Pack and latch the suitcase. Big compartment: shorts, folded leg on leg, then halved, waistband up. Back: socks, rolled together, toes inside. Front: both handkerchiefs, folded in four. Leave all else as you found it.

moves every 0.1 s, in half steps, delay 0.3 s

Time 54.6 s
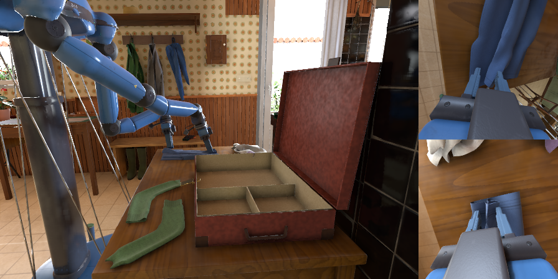C514 R500591550533594500506498400035e432511493 L444588566517588456495456410035e375552540

R500502516506498497500 L502506516516496502500
R499502522508498497500 L503510522522496501500
R498500527510496496500 L502510528526496500500
R499498531509496495500 L501506534524496500500
R499500533509496495500 L500500538518496501500
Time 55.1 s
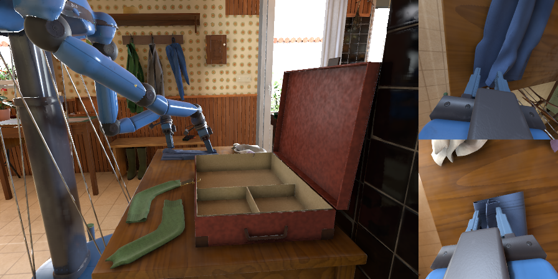C514 R500592553534594503506500400036e432511494 L444589569517591463497463407035e374552540

R499498535509496495500 L500498542512498500500
R499498531508498497500e510454525 L500496542510498500500
R500488524506498497500e499488508 L499488533510498498500
R500476516504498497500e484532488 L501478522510500496500
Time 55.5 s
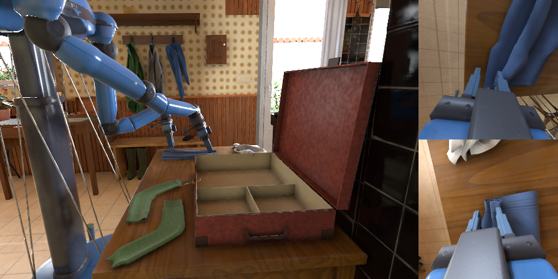C514 R500592559537592510509507401036e432508496 L444590576517596479500478402035e373551539

R499468506502500498500e481544481 L502470514508498497500
R500460502501500496500e483536484 L502462510507498495500
R498460502e486526488 L502460510507498495500
R499460504500500498500e491518491 L504462510507498495500
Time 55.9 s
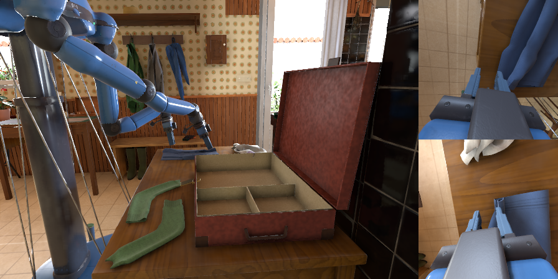C514 R500588564539591514511511401035e431507497 L444587583519597486501485401035e375552540

R501468504500500498500 L504470510505500495500
R500478502500500498500 L501478508504500497500
R500488500 L501488504
hold
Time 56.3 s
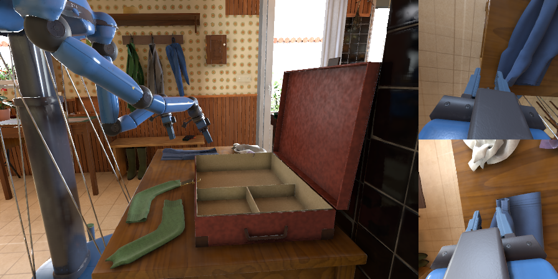C514 R500579565541590514511511401035e428513494 L445579585523597491502491400035e376552541

hold
L500500500
R500500500500500500525 L500500500500500500540
R501496496498498500500 L501500494500494500540
R502492490496496501500 L504500487498486500540
R505488483494494501500 L505500481498480500540
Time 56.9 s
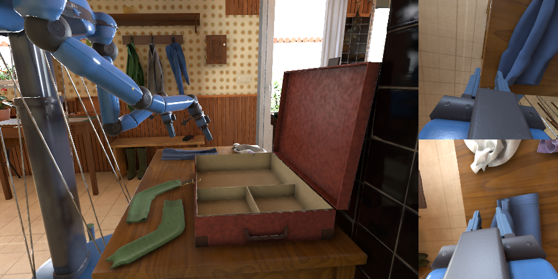C514 R500577565541590514511511401035e428514494 L445577586523597492502492400035e376552541

R509486478492492501500 L507500477496474499527
R509484476492490501500 L508500474494472499500
R509484476492490503500 L510500474496472501500
R509484476492492503500 L508500474496470501500
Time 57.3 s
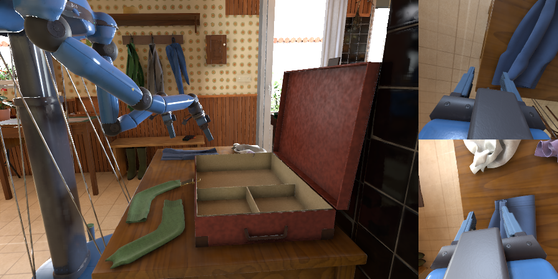C514 R501576563540591513514508401060e428515493 L446577583524597494511491401067e375552540

R509484476492492501500 L508502474494470501500
R509484476490490502500 L508502472494472501500
R509484476490490502500 L508500472496472501500
R509482476492492501500 L508500474496472501500
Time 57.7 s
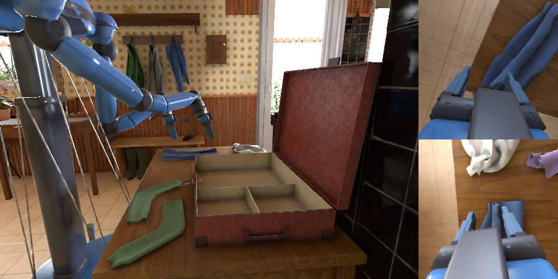C514 R503572558538592510521503402060e429516491 L448577578525597496533488406080e372551539

R509484476492492501500 L508502474496472499500
R509482478492490501500 L508502474496472499500
R509484476492490503500 L506500475494472501500
R509484476490492504500 L508500474494472501500
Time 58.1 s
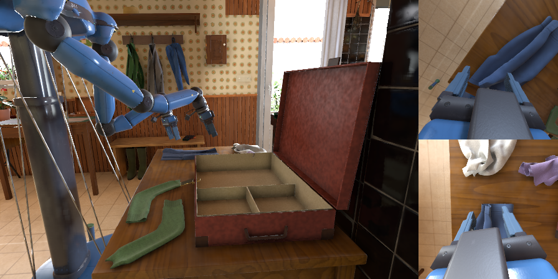C514 R505569553537593507528496404060e430517489 L450577572525597498553485416080e369551538

R509484478490492502500 L508502474494470501500
R509484478492488501500 L506504473494472501500
R511486478494486503500 L504508471494472503500
R511488478494484503500 L502510471495472505500
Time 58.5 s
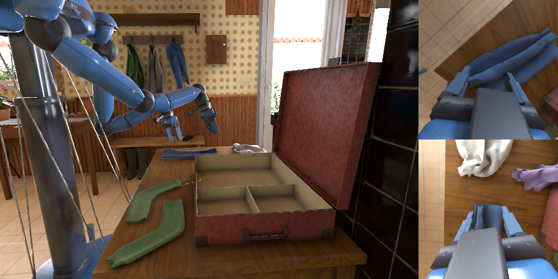C514 R507565548535594504535491407060e432517488 L452578567525597500570482430080e368551539

R511488478494484503500 L502512471495472507500
R511490480494484503500 L502512471495472507500
R513488480494484503500 L502512471495472505500
R511488480495482505500 L502512471495472505500
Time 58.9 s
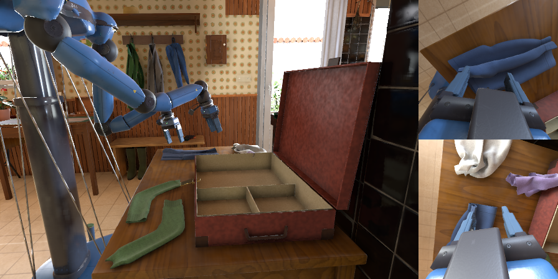C514 R509562543533594502544487411060e433517486 L453579561523597501584481448080e367551540

R509488480495482505500 L502510471493472505500
R511488478494484503500 L502510471493474505500
R511490478494484503500 L500512472495474507500
R511490478494484503500 L502512471495472507500
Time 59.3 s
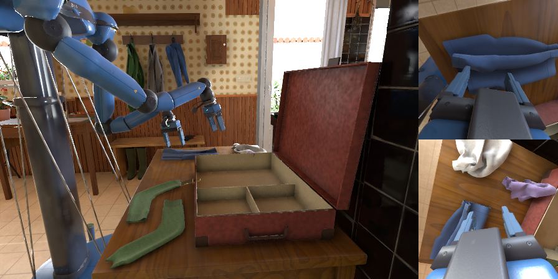C514 R512560539530595502556485419060e436516484 L453582554518598502594484469080e368551541

R513488478494484503500 L504512471495472505500
R515488477494482503500 L500518476495476509500
R515490477494480503500 L499528482496482515500
R515490481494484501500 L500530490497490517500
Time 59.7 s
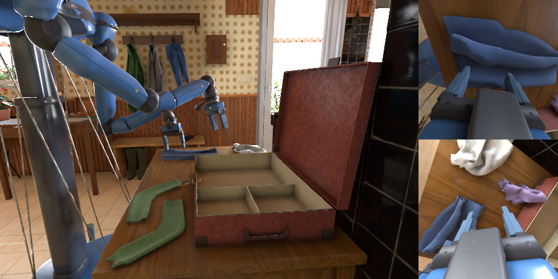C514 R514557534528596502566483427060e438516482 L454585548513599501599487490080e370551543

R514492488496488501500 L502526498498498514500
R507496493498492500500 L500516500
hold
L498500500500500500500
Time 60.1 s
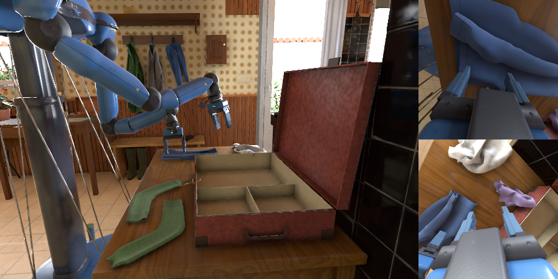C514 R518555529526597502576481437060e441515481 L454590544503600500600497504080e374552543

hold
hold
L499500506
L498500516
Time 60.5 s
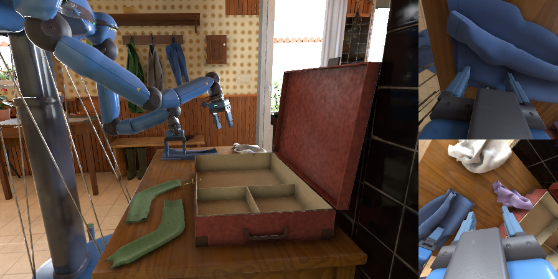C514 R519555529525597502578481440060e441514480 L454593544500600499600500504080e376552543

L498498527
L499498535
L500500538
L498500539
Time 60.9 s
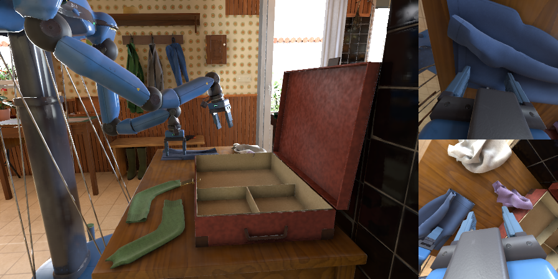C514 R519555529525597502578481440060e441514480 L454593546500600499600500504080e376552543

L498500537
L498500539
L498500539
L498498537
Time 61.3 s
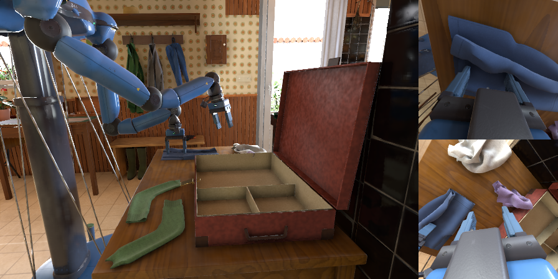C514 R519555529525597502578481440060e441514480 L454593554500600499600500504080e376552543

L499498531
L501500522
L502500512
R500498500
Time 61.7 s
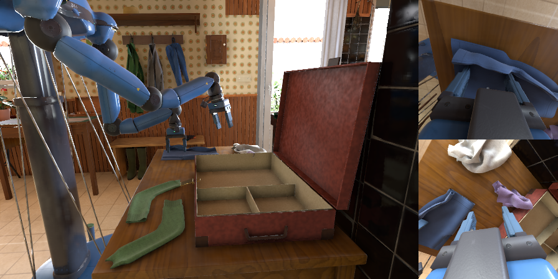C514 R519555529525597502578481440060e441514480 L453593562500600499600500504080e377552543

hold
hold
L495488495500500500480
L494478487
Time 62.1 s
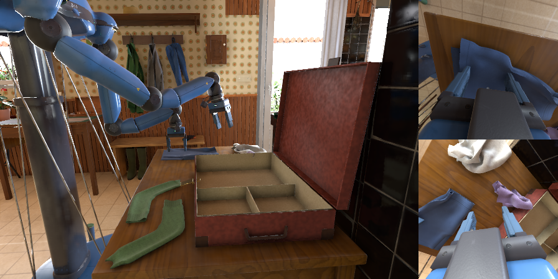C514 R519554529526597502578480440060e441514480 L453593565500600499600500504080e378552543

L496482472
L495492456
L496496450
L496500450
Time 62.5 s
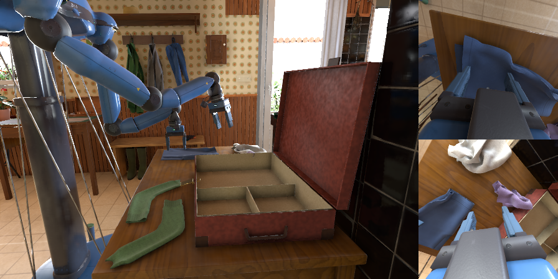C514 R519554529525597502578480440060e441514480 L453590563500600499600500504072e378552543

L497506452
L497512456
L497516470
L498518484
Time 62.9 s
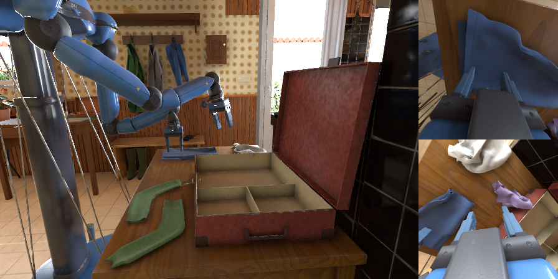C514 R519554529525597502578480440060e441514480 L452590552500600500600500504060e375552543

hold
L500502498
hold
hold
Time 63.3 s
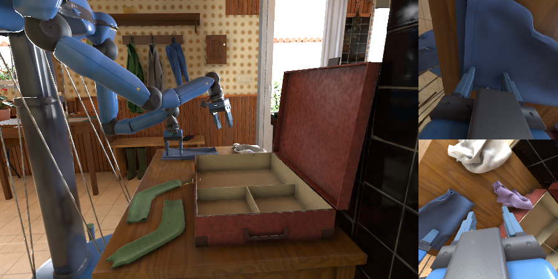C514 R519554529525597502578480440060e441514480 L452593547500600500600500504060e373552543

L498500498
L497500492500498500500
L496500490500496500500
L496502490500496500500
L496502490500496500500
L496500488500496500500
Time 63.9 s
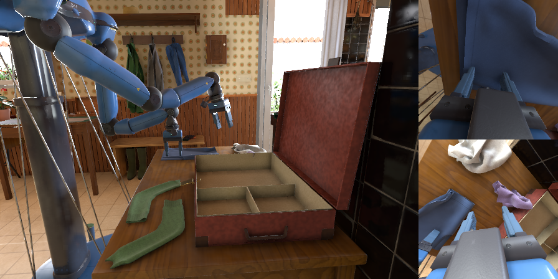C514 R519554529525597502578480440060e441514480 L451593546500600499600500505060e373552543

L496500488
L495500491500496500500
L495500491
L496502488500496500500
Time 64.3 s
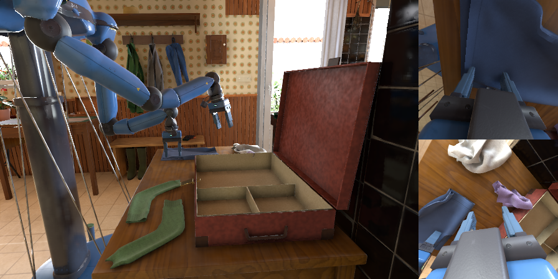C514 R519554529525597502578480440060e441514480 L451593544500600500600500508060e372552543

hold
L497500496
hold
hold
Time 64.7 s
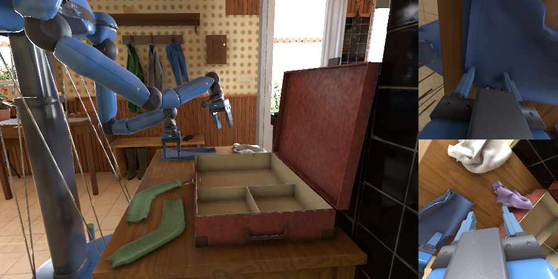C514 R519554529526597502578480440060e441514480 L450594541500600500599500511060e371551543

L500500500
L504488501
L511466506498502500500
L511464506498504500500
R500500500 L507482503
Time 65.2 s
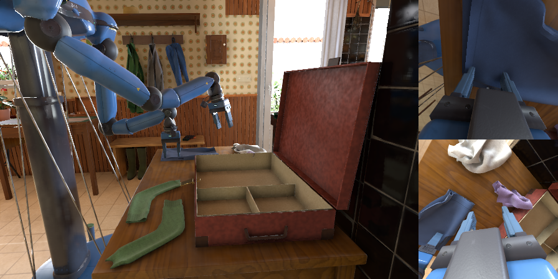C514 R519554529525597502578480440060e441514480 L450594541500600500599500511060e371551543

hold
hold
hold
L513496504500500500524
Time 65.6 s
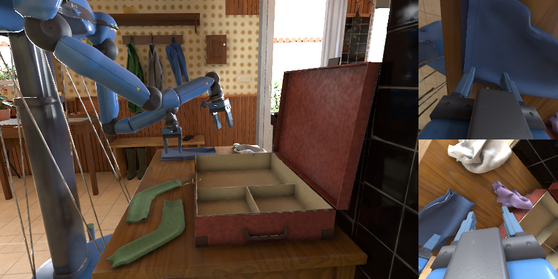C514 R519554529525597502578481440060e441514480 L451588542500600499600500509060e374552543

L526496512500502500500
L539496516
L545494519500502500500
L550492521500504500500
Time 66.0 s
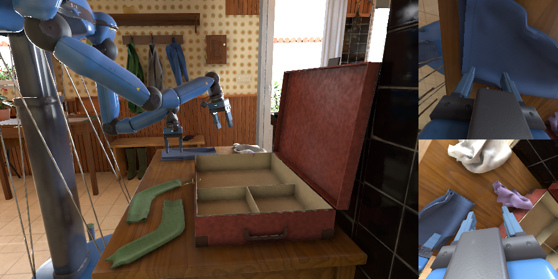C514 R519554529526597502578480440060e441514480 L453587543500600499600500509060e376552543

L550494523500504500500
L550494521500504500500
L547496519500504500500
L535512515
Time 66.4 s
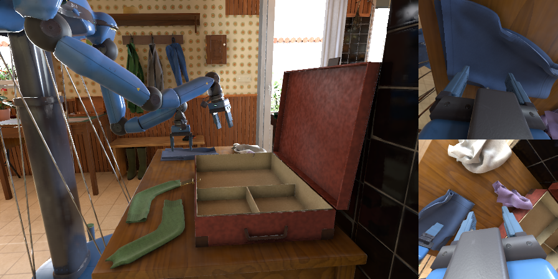C514 R519554529526597502578480440060e441514480 L463586548499600498600501506084e386551543

L520528509
L507530505
L500524502
L498514500
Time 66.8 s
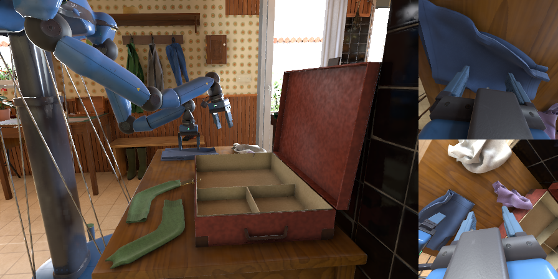C514 R519555529525597502578481440060e441514480 L472588551499600498600501504084e395550545

hold
hold
hold
L500500500
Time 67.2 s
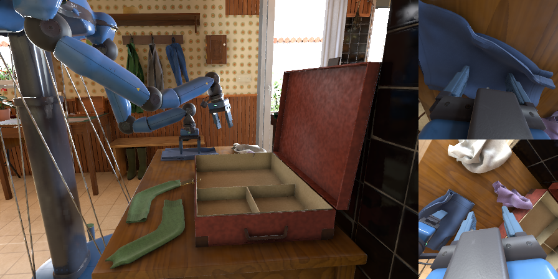C514 R519554529525597502578481440060e441514480 L473593552499600498600501504084e395550545

L500502500
L500504500
L500506500
L500506500
L500504500
L500504500
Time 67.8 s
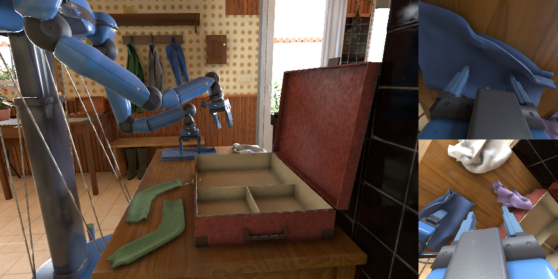C514 R519554529525597502578480440060e441514480 L473593552499600498600501504084e395550545

hold
hold
L500504500500500500490
L500504500500500500490
L500504500500500500490
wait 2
L498506500500500502490
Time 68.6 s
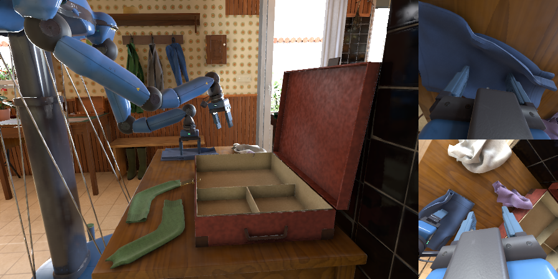C514 R519554529526597502578480440060e441514480 L473594552500600499600500504084e394550545

L498506500500500502490
L498504500500500500490
L498506500500500500490
L498506500500500502490
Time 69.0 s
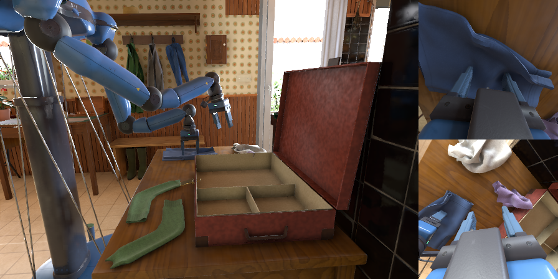C514 R519554529526597502578480440060e441514480 L473594552500600499600501504065e395550545

hold
hold
L498506500500500500490
L498506498500500500490
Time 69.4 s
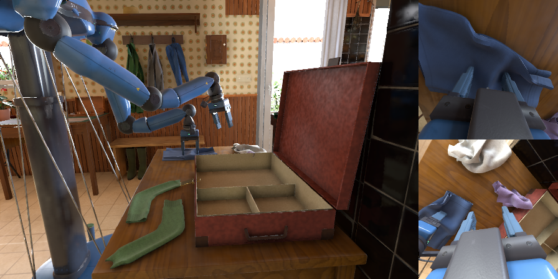C514 R519554529526597502578480440060e441514480 L473594552500600499600500504065e395550545

L498504498500500502490
L498506500500502502490
L500506500500500500490
L500506500498500500490
